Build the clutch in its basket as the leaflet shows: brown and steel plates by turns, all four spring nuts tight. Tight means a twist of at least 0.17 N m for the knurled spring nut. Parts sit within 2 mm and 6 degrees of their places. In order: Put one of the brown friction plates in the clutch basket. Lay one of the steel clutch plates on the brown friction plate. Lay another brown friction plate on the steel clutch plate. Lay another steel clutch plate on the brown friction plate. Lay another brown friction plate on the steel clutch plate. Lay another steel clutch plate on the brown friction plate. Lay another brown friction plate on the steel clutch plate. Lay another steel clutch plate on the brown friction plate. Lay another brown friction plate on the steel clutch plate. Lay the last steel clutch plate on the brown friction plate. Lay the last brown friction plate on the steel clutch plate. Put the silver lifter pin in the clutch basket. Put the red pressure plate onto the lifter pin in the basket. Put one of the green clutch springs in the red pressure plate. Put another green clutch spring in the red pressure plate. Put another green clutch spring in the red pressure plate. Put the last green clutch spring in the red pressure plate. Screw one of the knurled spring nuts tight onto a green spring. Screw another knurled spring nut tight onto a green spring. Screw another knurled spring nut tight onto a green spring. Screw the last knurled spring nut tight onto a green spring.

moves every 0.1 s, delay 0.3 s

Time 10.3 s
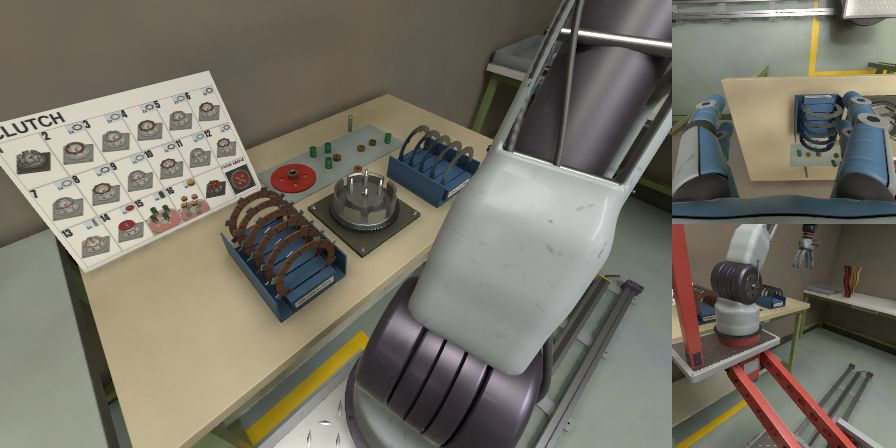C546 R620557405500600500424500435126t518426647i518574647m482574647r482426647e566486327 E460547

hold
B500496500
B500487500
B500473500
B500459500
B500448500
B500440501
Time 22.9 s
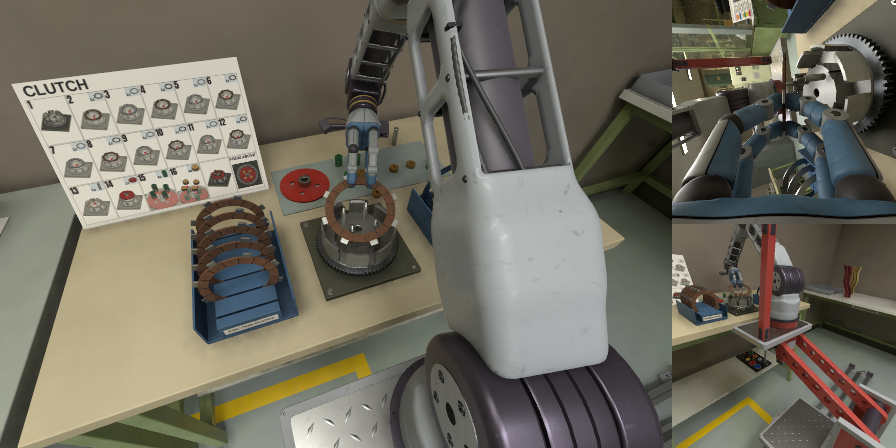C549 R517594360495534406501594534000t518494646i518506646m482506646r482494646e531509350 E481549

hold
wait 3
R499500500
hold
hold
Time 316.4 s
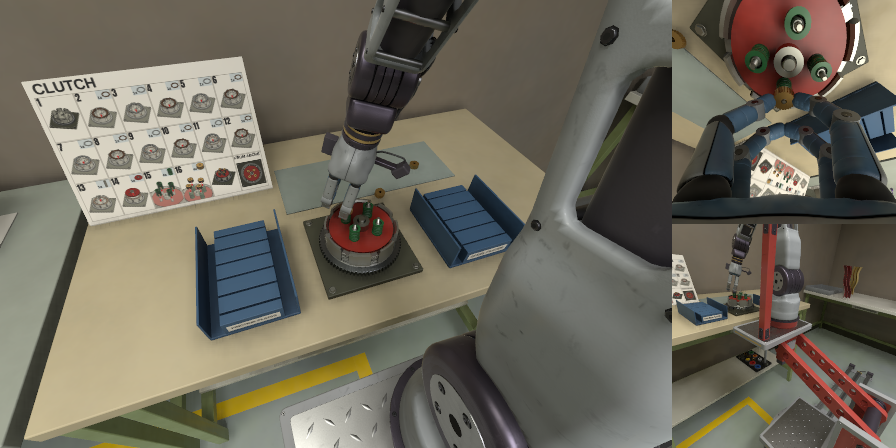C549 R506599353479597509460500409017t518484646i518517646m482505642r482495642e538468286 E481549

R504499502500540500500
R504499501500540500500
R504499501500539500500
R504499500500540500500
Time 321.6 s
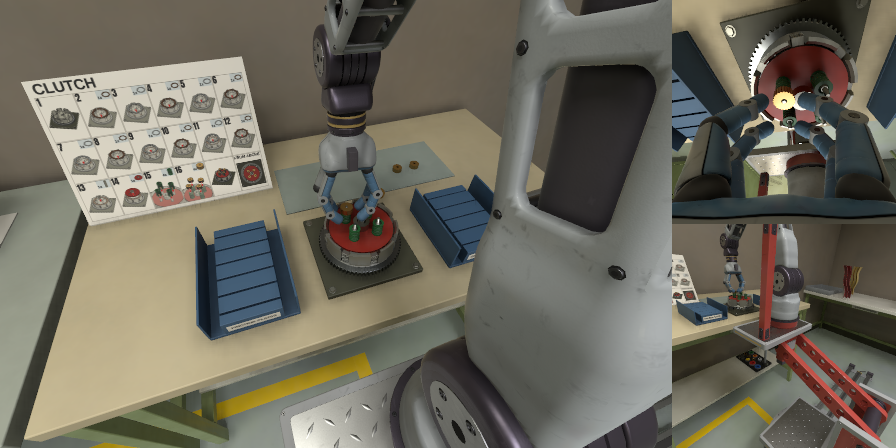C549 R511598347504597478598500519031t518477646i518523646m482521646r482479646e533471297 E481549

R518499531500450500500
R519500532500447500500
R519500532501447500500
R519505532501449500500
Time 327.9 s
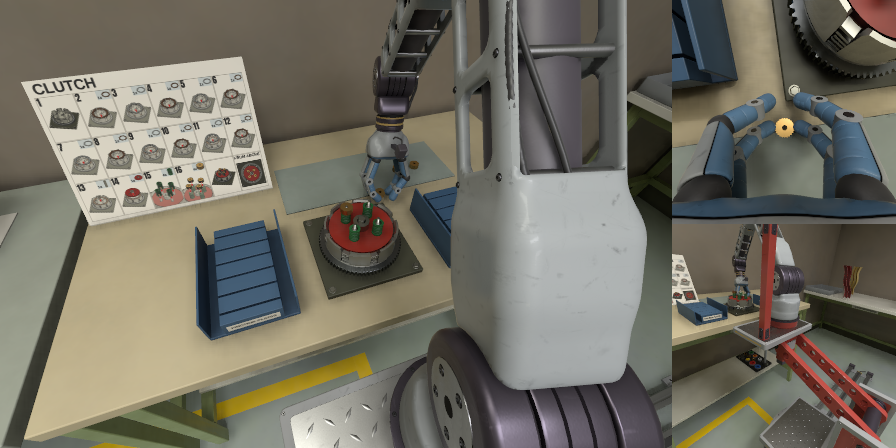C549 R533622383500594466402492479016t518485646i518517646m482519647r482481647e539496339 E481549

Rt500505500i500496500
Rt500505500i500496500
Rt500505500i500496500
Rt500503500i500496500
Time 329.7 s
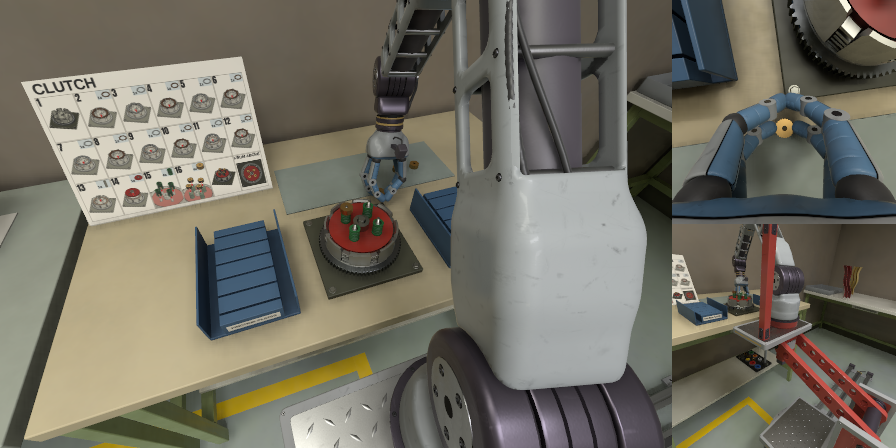C549 R533622383500594466402492479000t518497646i518507646m482517646r482483646e539496339 E481549

R499479495499492499500i500479488r500518492
R497471490497485498500
R495463483496476496500
R494459477495468495500
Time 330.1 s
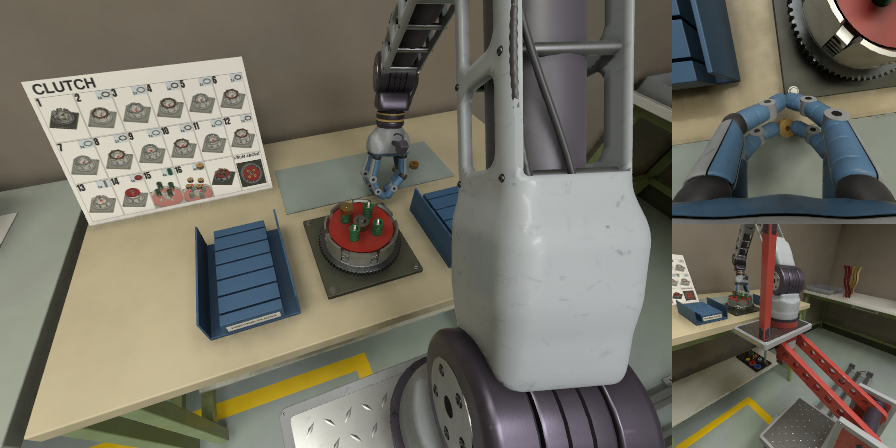C549 R533618382501594465403492475000t518497646i518507646m482515646r482487644e539493336 E481549

R493457473495463494500
R493460471494461493500
R492468469495458492500
R492478467496456491500
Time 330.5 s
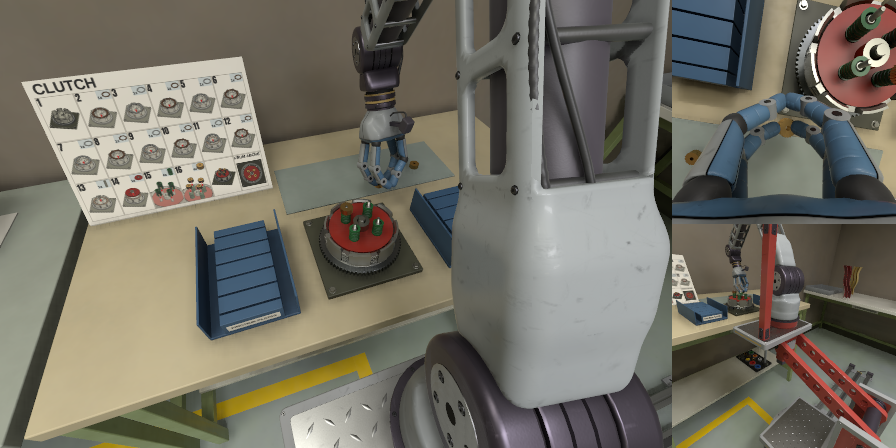C549 R532604375518592464417495445000t518497646i518507646m482516646r482487644e535487328 E481549

R492489464497454490500
R493497463499453489500
R493501462500452489500
R494501463502454491500
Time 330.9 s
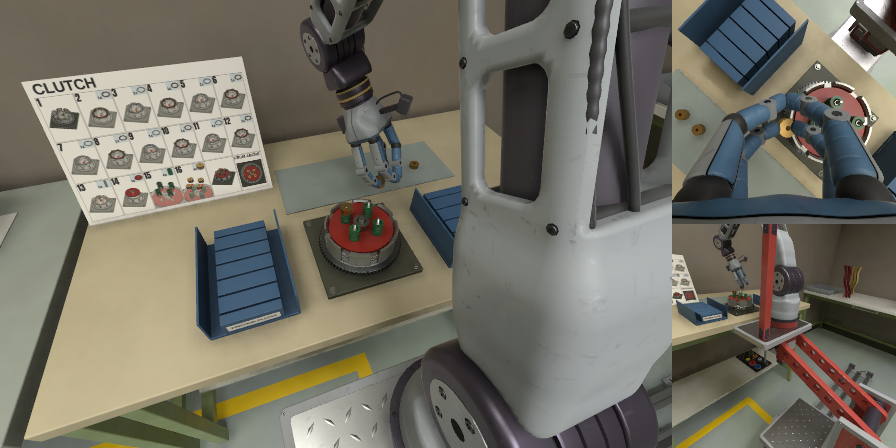C549 R530592361549585482469498405000t518497646i518507646m482516646r482487644e527476307 E481549

R495501469502462493500
R497501478502473495500
R498501489501485497500
R499500495
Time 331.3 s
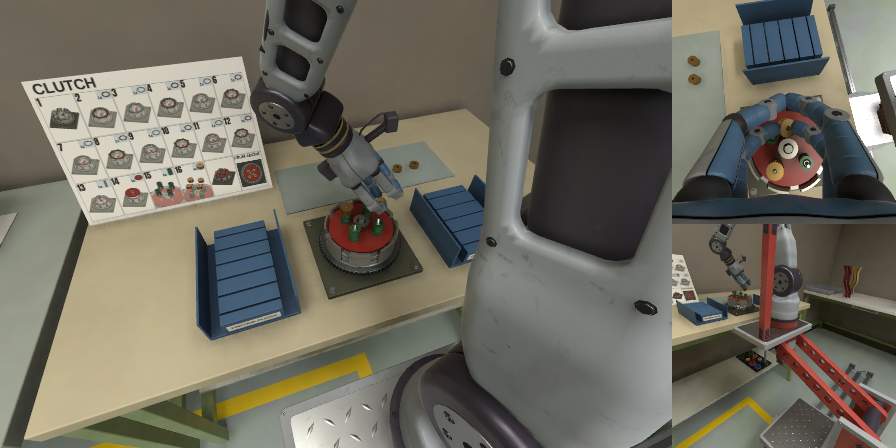C549 R528592348560577520531500405000t518497646i518507646m482516646r482487644e527470289 E481549

hold
R500500499
hold
hold
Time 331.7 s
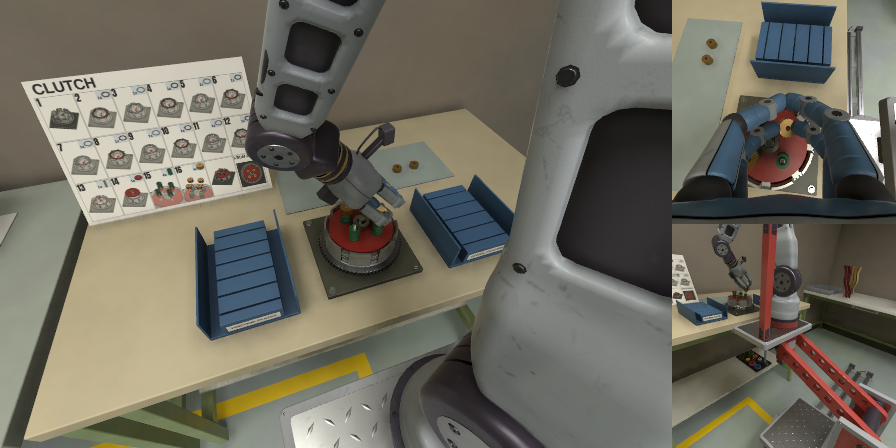C549 R527592345559575529543500410000t518497646i518507646m482516646r482487644e528469285 E481549

hold
R500502502
R500504503500499500500
R500504503
R500502501
R500504500
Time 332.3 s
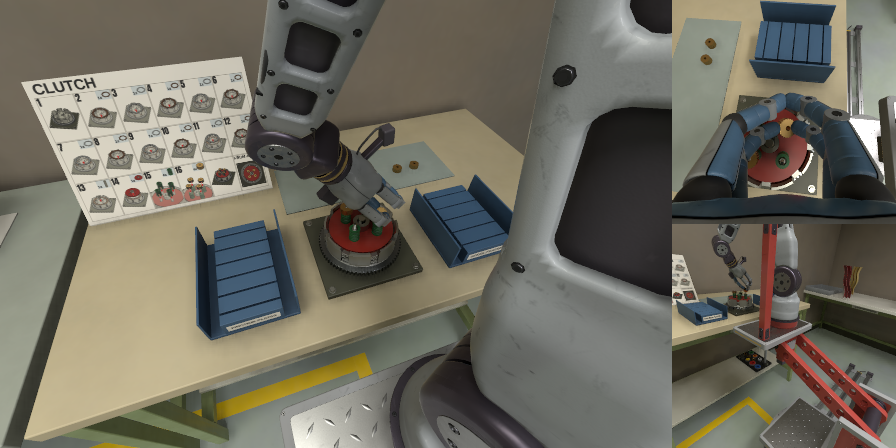C549 R527593345559575529543500410000t518497646i518507646m482516646r482488644e527469285 E481549

R500506500
R500508500
R499510500
R500512500
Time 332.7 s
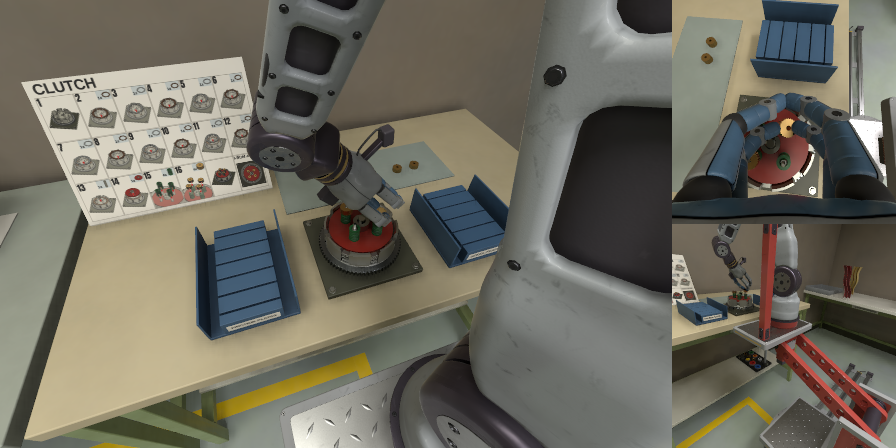C549 R527593346559575529544500410000t518497646i518507646m482517646r482488644e527469286 E481549

R501510501
hold
Rr500515494
hold
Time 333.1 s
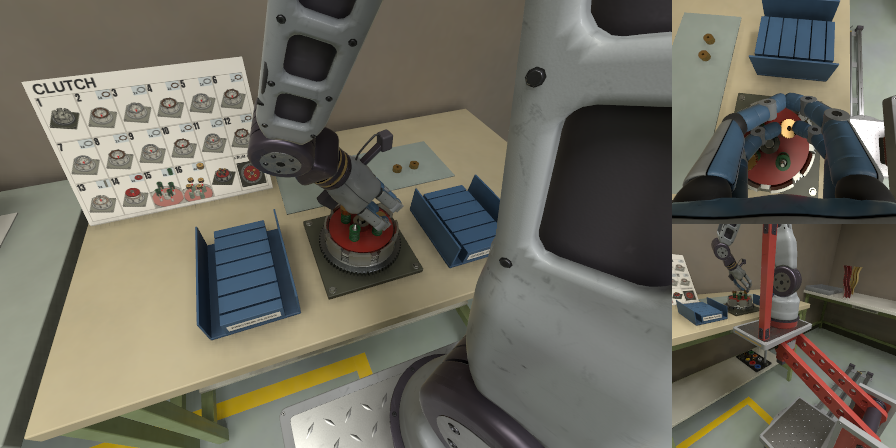C549 R527595345559576529544500410000t518497646i518507646m482518645r482489643e525470287 E481549

hold
R501507498500514500500t500523485i500467478m500467482r500527485
R502507496500529500500t500532476i500456464m500455469r500539473
R501507496500543499500t500532475i500456462m500455468r500540471
R501507496500552499500r500541471
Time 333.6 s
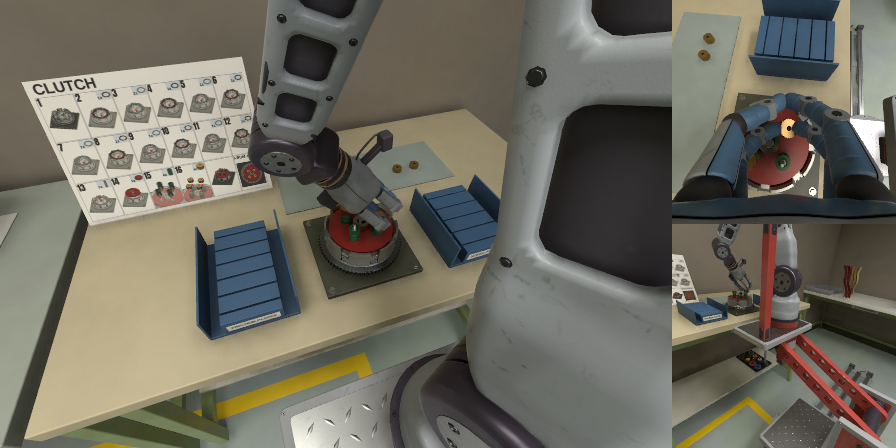C549 R527595345559576528543500410000t518497646i518507646m482517645r482488643e526470287 E481549

R501507497500557499500m500456469r500542470
R501507497500559500500
R500507497500559500500
R500507497500559499500
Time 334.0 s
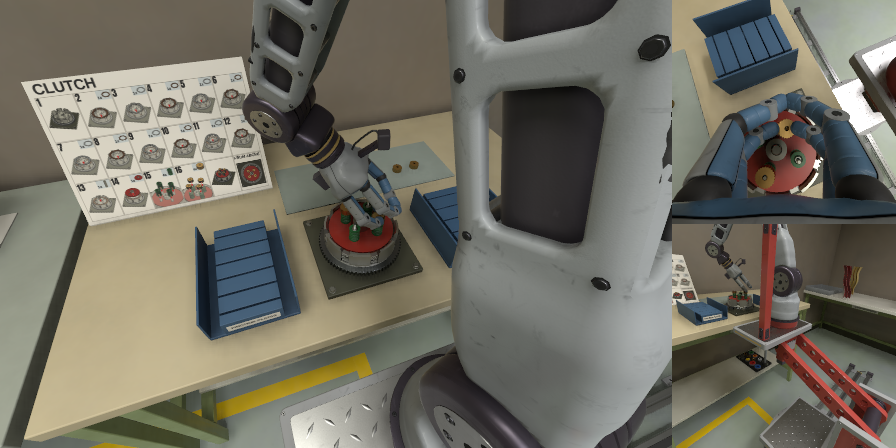C549 R527595343564576489484499401000t518498645i518507646m482515645r482486644e521474298 E481549

R500507497499559499500
R500508498499559499500
R499508498499559499500
R499508499499558499500
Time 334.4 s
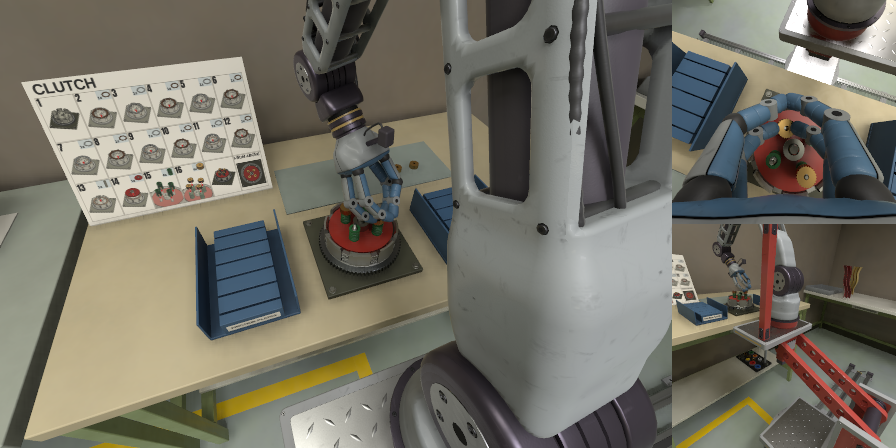C549 R526595341531576443412499452000t518499645i518507646m482515645r482486644e528480315 E481549

R499508499499559499500
R499507500499559499500
R499508500499559499500
R499507500499559499500
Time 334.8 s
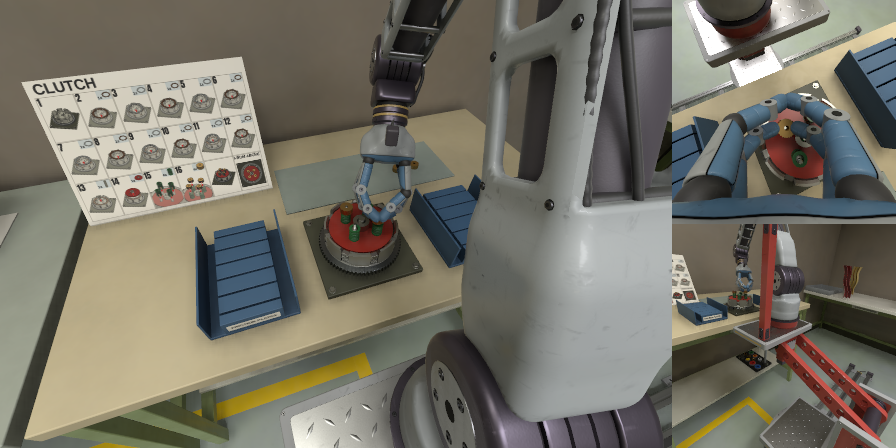C549 R525595341480575438404498529000t518499645i518507646m482515645r482486644e542479316 E481549

R499507501499559498500
R499507501498557499500t501530477i500456463m500457470r500542471
R499507501498550499500t501520485i500466476m500466480r500533481
R499507501498538499500t500499497i500491494m500486495r500512496
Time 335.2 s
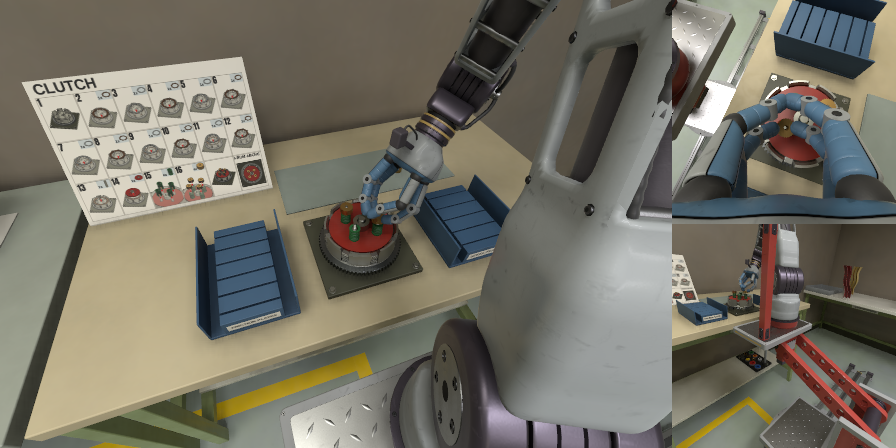C549 R523595342441575471454498589000t518499645i518507646m482515645r482486644e551473304 E481549

R499505500498515496500t500483501i500511500m500503501r500495502
R498503500499491493500t500483502i500514502m500506502r500493503
R498501499500473491500m500507502r500492502
R498500498500464491500m500508503r500494502
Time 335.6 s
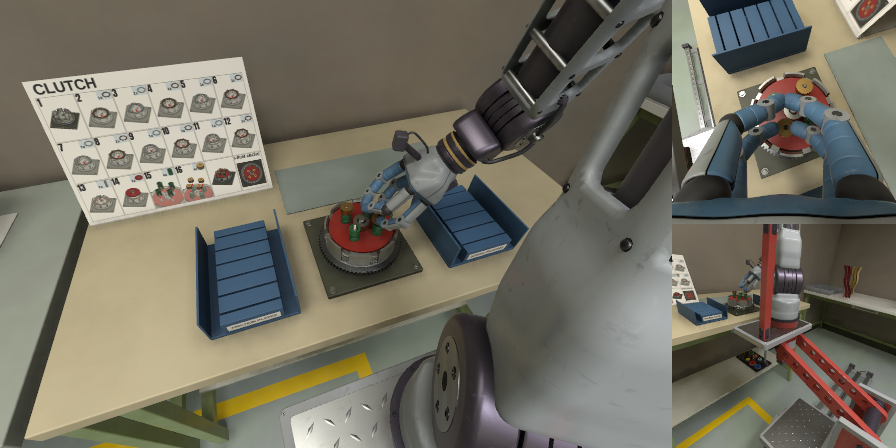C549 R523596343435576503503499600000t518493644i518506644m482516645r482486645e551469291 E481549

R498500498501460492500m500507503r500498500
R499501498503459492500m500502501
R500501497505460493500m500499500r500501500
R500501497506460493500m500498499r500501500
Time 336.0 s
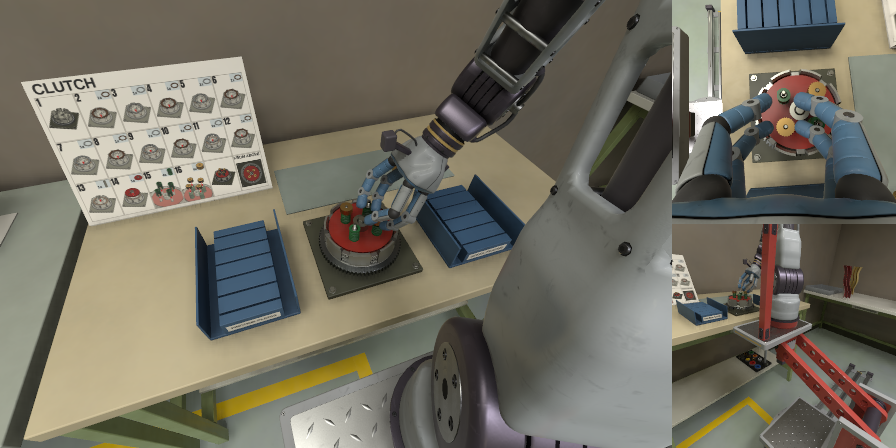C549 R522596342450584478459500591024t519479647i518520647m482523647r482478647e548470296 E481549

R501500498506460494500m500498499
R501500498507460495500
R503501498508460497500
R503501498509460498500
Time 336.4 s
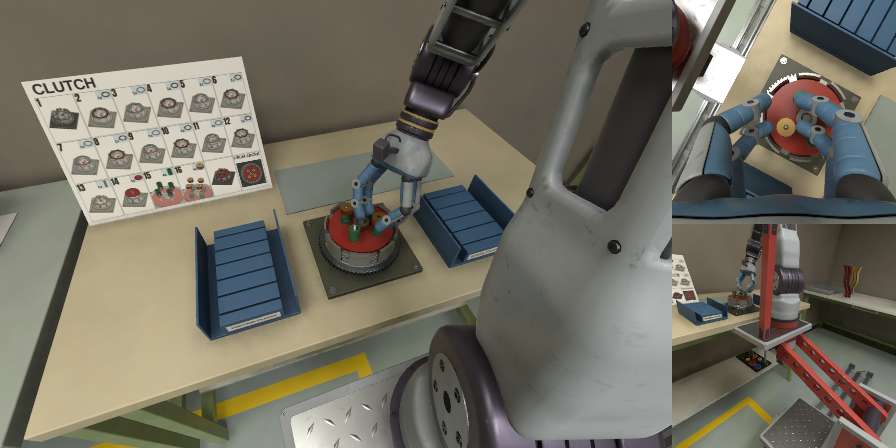C549 R523596340475590464417500555025t519479647i518520647m482522647r482479647e543471298 E481549

R504501498509460499500
R503500498509460499500
R504501498508460501500
R504500500508460502500
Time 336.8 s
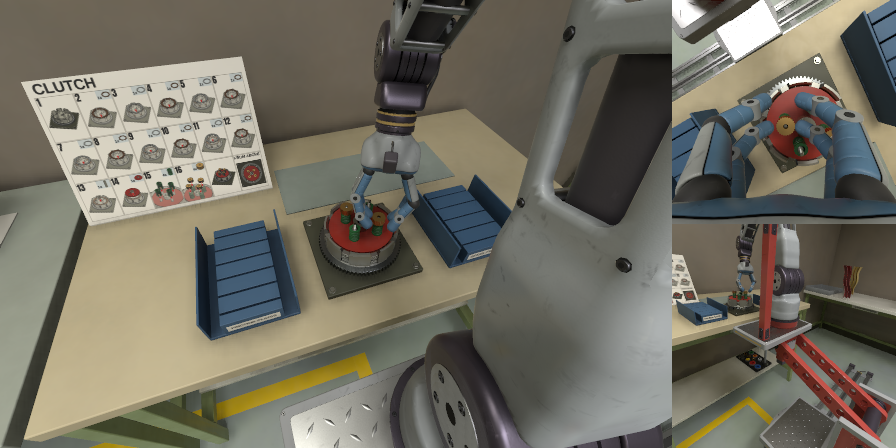C549 R525597340496594466400499509025t519479647i518520647m482521647r482479647e540471296 E481549

R505501501505460502500
R504500502502460501500
R503501503500460500500
R503500504500461500500
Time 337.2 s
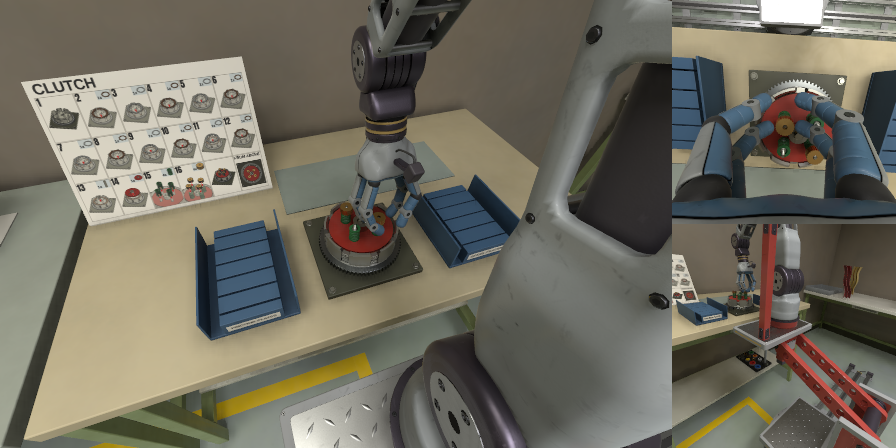C549 R527597340510597479411499454025t519479647i518520647m482521647r482479647e538469290 E481549

R502500504500461500500
R502500505500460500500
R501500504501460500500
R501501505501460500500
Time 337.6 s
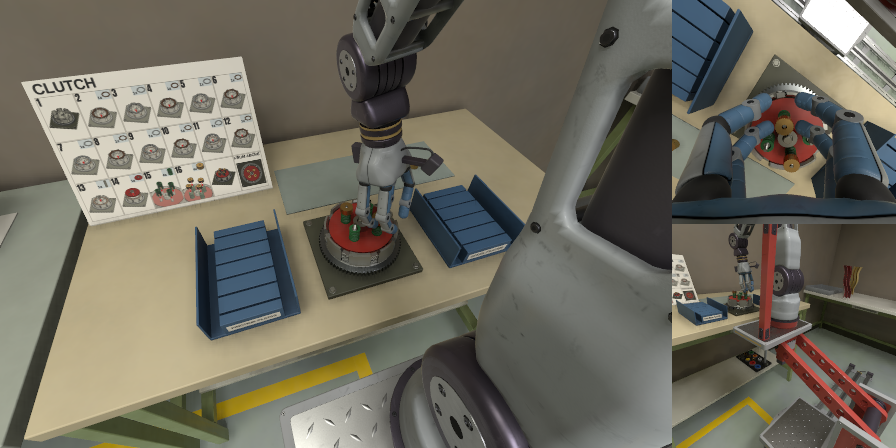C549 R529597342520597489455499411025t519479647i518520647m482521647r482479647e538468286 E481549

R500501505500460500500
R499503505500461500500t500502500i500497500m500498500r500502500
R499503503500466500500t500505500i500494500m500495500r500506500
R499503502500473500500t500505500
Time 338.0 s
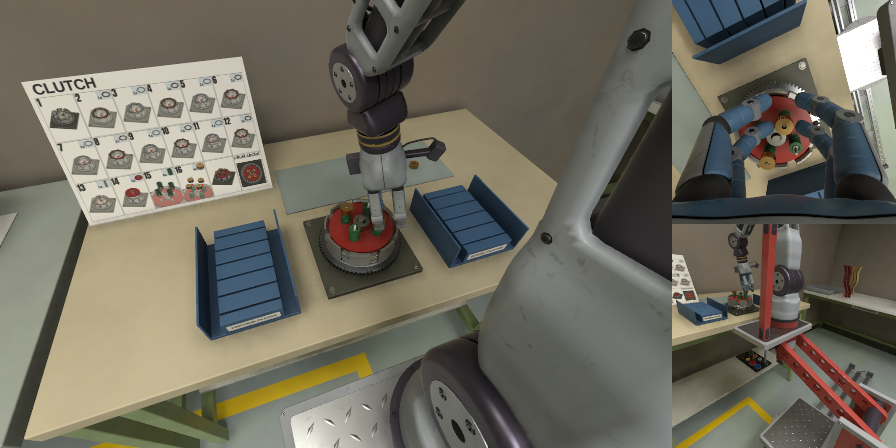C549 R529597344522597500503500400025t519479647i518520647m482521647r482479647e538467283 E481549

R499501501500485500500t500505500i500494500m500495500r500501500
R500501500t500505500i500494499m500499500
Rt500505500i500494500m500500499
R500500500500500500500t500505500i500494500
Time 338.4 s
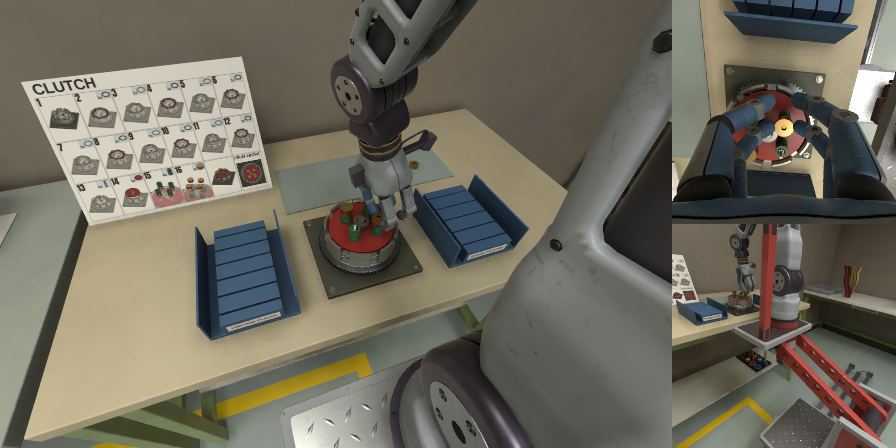C549 R529598345520597510546499411014t519485647i518514647m482518647r482481648e539467280 E481549

R500500500t500505500i500495500
Rt500505500i500495500
Rt500505500m500501500
Rt500504498i500492496m500493498r500510497
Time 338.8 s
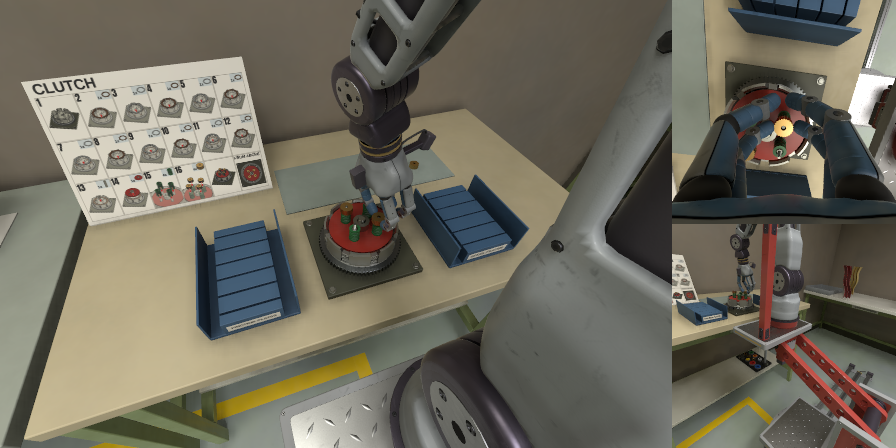C549 R529598345520597510547499411001t519491647i518508647m482519646r482480647e539467280 E481549

Rt500515491i500476486m500476490r500526488
R500500499500509500500t500526482i500462471m500461477r500542475
R501500497500523500500t500532476i500456461m500454467r500549465
R501499496500540500500
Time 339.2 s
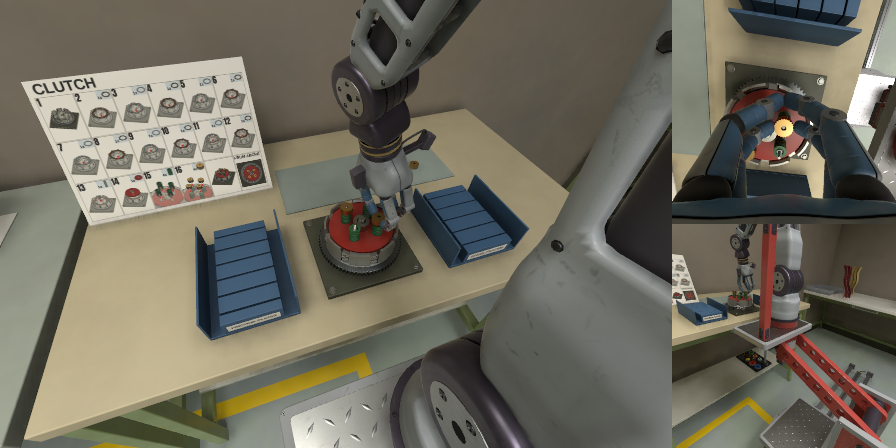C549 R529598345520597510546499411000t519494646i518505646m482517646r482482647e539467280 E481549

R501499494500553500500m500455468
R499499493500561500500
R497499493500563500500
R496499494500563500500
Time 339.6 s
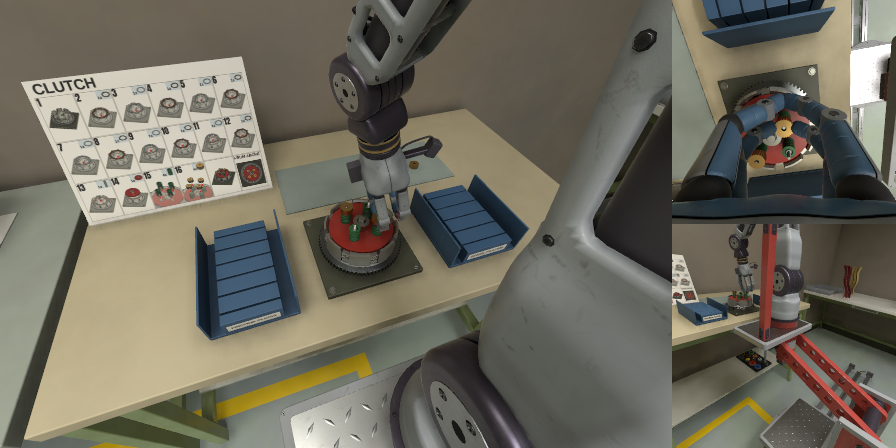C549 R529599343522597499499500400000t519496645i518505646m482516645r482483646e538468284 E481549

R495499495500563500500
R494499496500563500500
R493499498500563500500
R494499499500563501500
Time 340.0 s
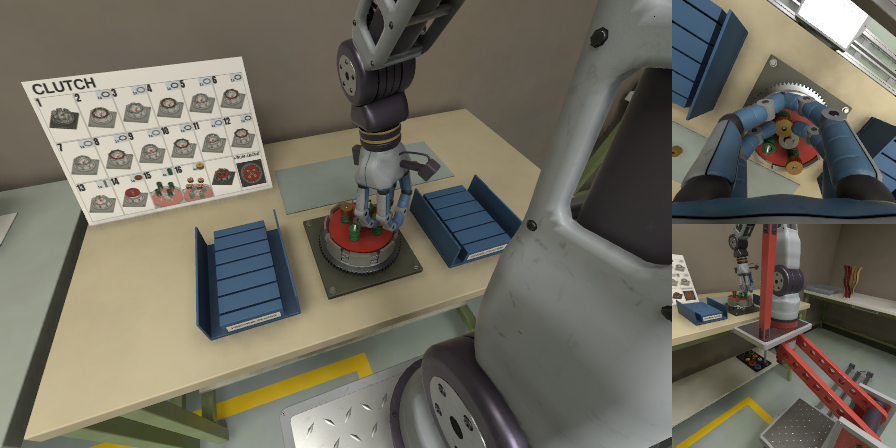C549 R528599340516597484430500429000t519496645i518505646m482516645r482483646e538468288 E481549

R494499501500563501500
R494499502500563500500
R495499503500563500500
R496499505500563500500
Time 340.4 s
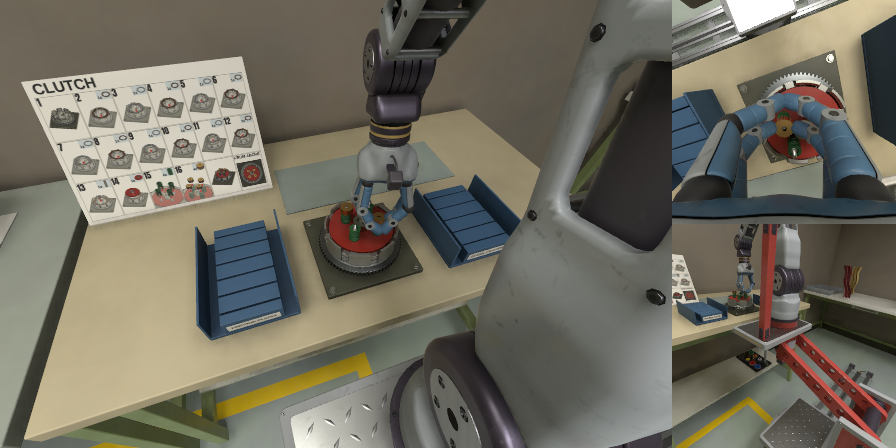C549 R525599339498597478400500509000t519496645i518505646m482516645r482484646e539469290 E481549

R497499506500563500500
R498499507501563500500
R499499507501564499500
R501499507500561499500
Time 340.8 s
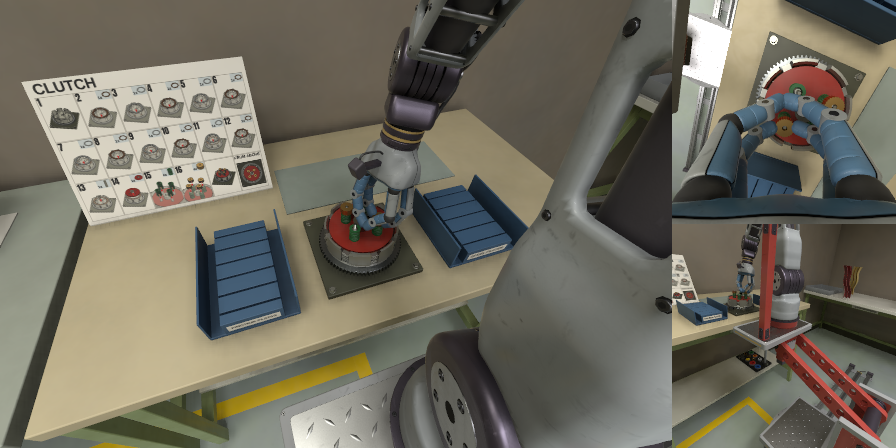C549 R522599341481597487443500582000t519496645i518505646m482517645r482484646e542468287 E481549

R503499506500557500500
R504500505501552500500
R505499504501547499500
R505499503500543499500
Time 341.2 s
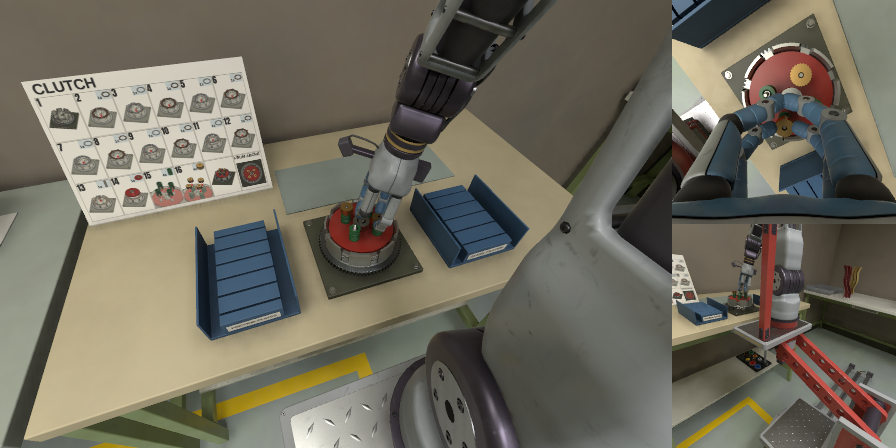C549 R521599345479597507534501594000t519496645i518505646m482516645r482484646e543467278 E481549

R505500502500541499500
R505500501500539499500
R505500501501537499500
R506500501500536500500
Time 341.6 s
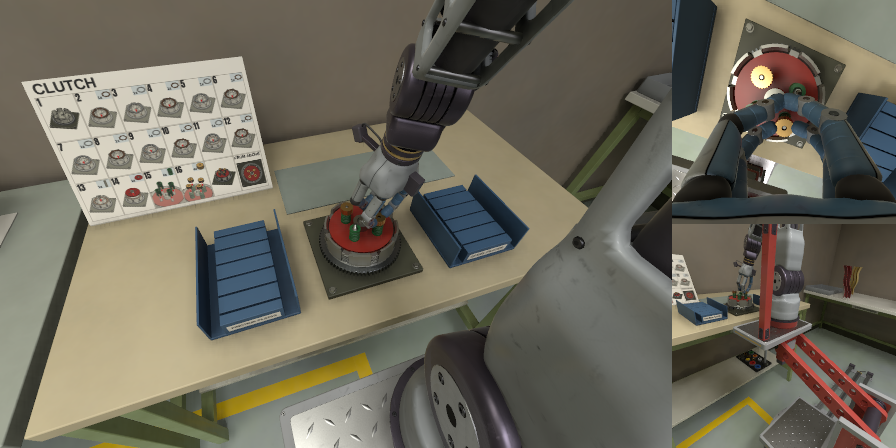C549 R523599347487597518583500556000t519496645i518505646m482516645r482484646e543466275 E481549

R506500500500537500500
R506500499500537499500
R505500499500537499500
R505500498500537499500t500527480i500459465m500457471r500545469
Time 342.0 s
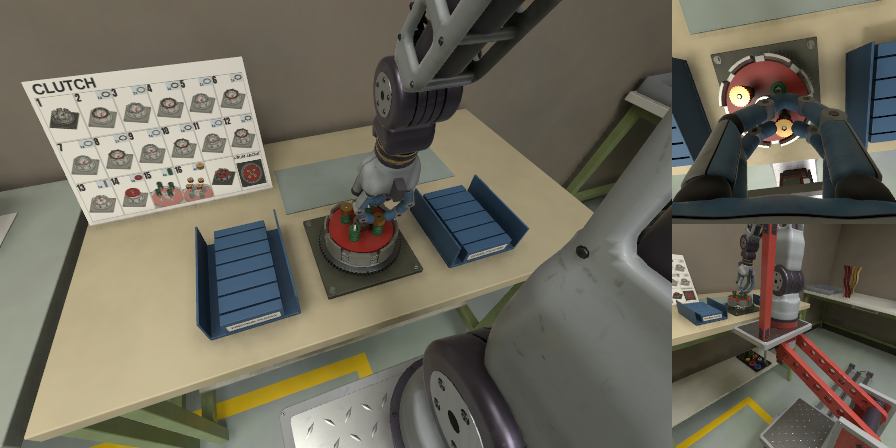C549 R525599348496597522599501513000t519496645i518505646m482516645r482483646e543466274 E481549

R505500497500538499500t500513491i500476483m500472485r500530484
R503499498500525499500t500493500i500503498m500494498r500507497
R500498499500497500500t500484502i500516501m500504501r500496500
R497497500500473500500m500505501r500496500
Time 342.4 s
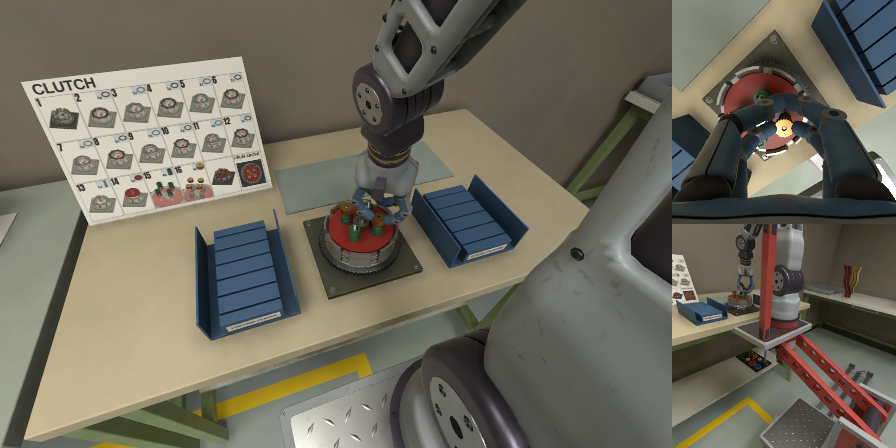C549 R527599347510597520590500456000t519495644i518504645m482516645r482483646e541466276 E481549

R496497500500462500500m500505501r500497500
R495498500500460500500i500506501m500503501
R496498500500460500500m500501500
R496499500500461500500m500499500r500501500
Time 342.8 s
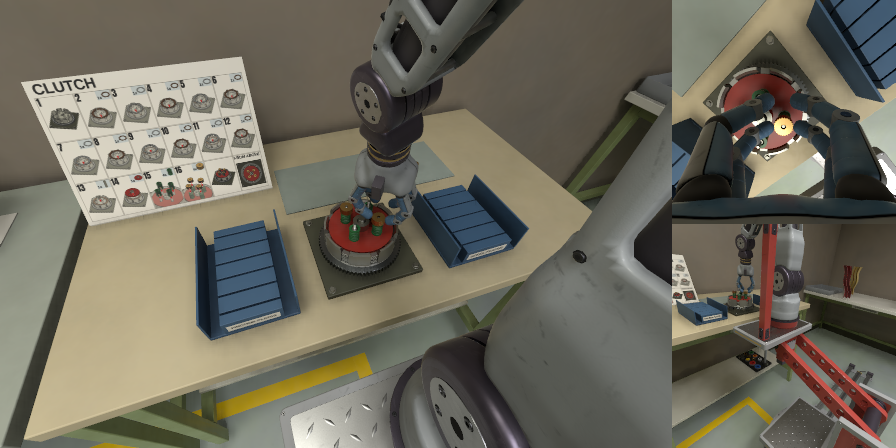C549 R526598347505597522597500476022t519480646i518518646m482520646r482479646e542466274 E481549

R496499499500461500500
R496500499500461500500
R496499498500460500500
R496500498500460500500
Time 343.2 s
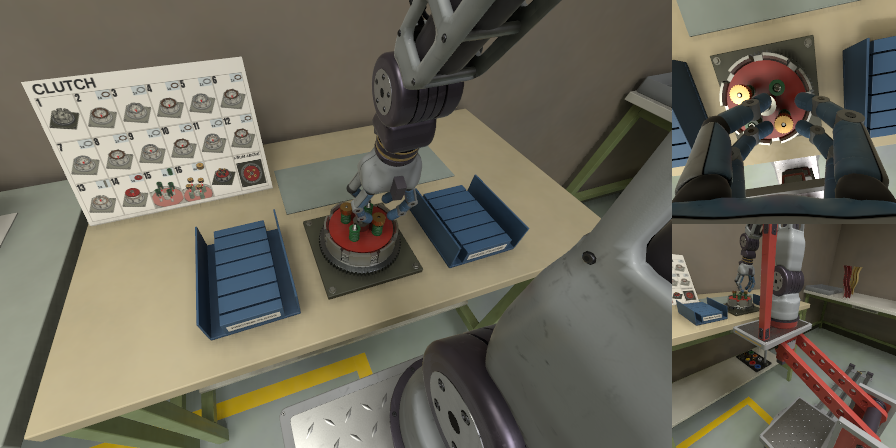C549 R524597347493597521595500530025t519479646i518520646m482521647r482479646e543466272 E481549

R496500497500459500500
R497501496500455500500
R498500495500450500500
R498500495500446500500
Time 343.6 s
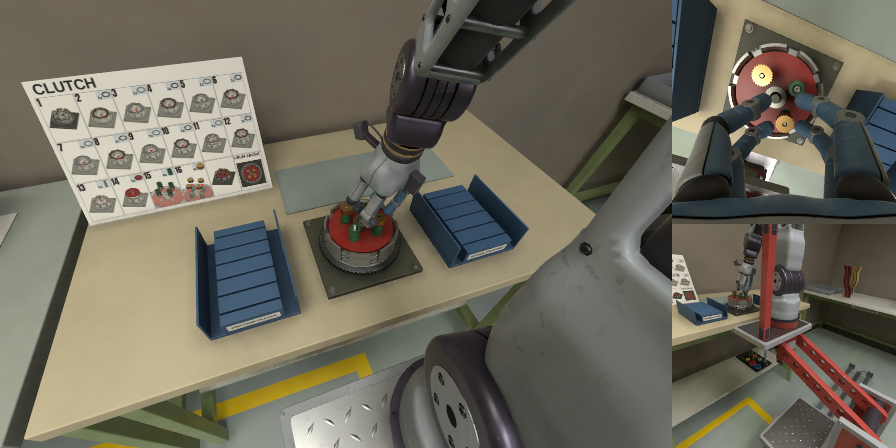C549 R522597346483597515565500576025t519479646i518520646m482521647r482480646e544466274 E481549

R499500494500442500500
R500500493500438500500
R502500493500437500500
R503500494500437500500
